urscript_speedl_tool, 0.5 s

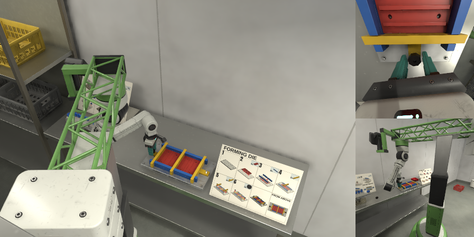R -176 1427 1353, 0 100 0, -29 0 -96, 40. Base. Camera 1475, -1 65 76, 100 1 0

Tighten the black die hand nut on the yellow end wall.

speedl(in_tool([0.002, 0.000, 0.000, 0.00, 0.00, 0.00]), a=5)
rq_move(255)
set_base([0.000, 0.000, 0.000])
